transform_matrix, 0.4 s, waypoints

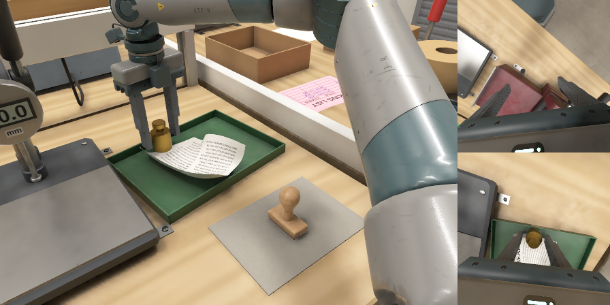R 469 -693 36, 0 0 -100, -58 -82 0, 59. L 678 -80 245, 0 0 -100, 0 100 0, 128. Camera 213 -121 409, 16 -81 -57, -98 -17 -3
right matrix: 0.817 -0.577 -0.003 0.469 -0.577 -0.817 0.004 -0.693 -0.005 -0.002 -1.000 0.036; gripper: 0.059
left matrix: -1.000 -0.001 -0.003 0.678 -0.001 1.000 0.003 -0.080 0.003 0.003 -1.000 0.245; gripper: 0.128

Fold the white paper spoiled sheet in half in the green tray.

right matrix: 0.817 -0.577 0.000 0.470 -0.577 -0.817 0.003 -0.693 -0.001 -0.002 -1.000 0.033
